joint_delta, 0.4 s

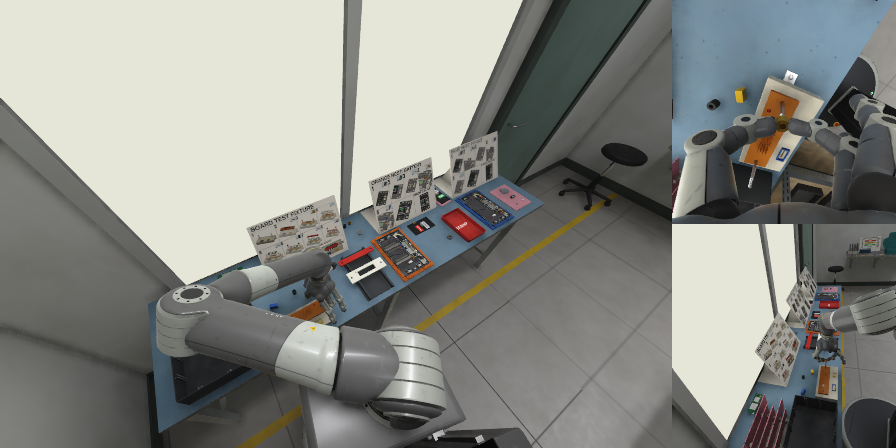R joints -66 83 -55 125 86 67 68, 433 72 105, -2 -1 -100, -84 -55 2, 12, tips 0 -21 157, 30 94 176, 0 15 160, -30 95 176. Torso joints 994. Base. Camera 15 134 1060, 62 -19 -76, -29 -96 0

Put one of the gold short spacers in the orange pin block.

R510529524477533490503488t500504498i500500500m500491496r500500500
